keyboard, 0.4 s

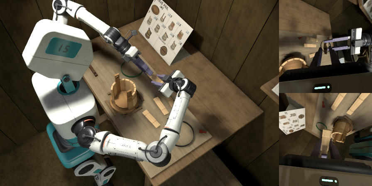R 91 993 745, -43 64 63, -62 30 -72, 32. L 47 957 765, 65 70 -28, 43 -65 -63, 30. Base. Camera 1299, 0 83 56, 100 0 0

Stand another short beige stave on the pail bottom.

R> x32 L> f1 x30
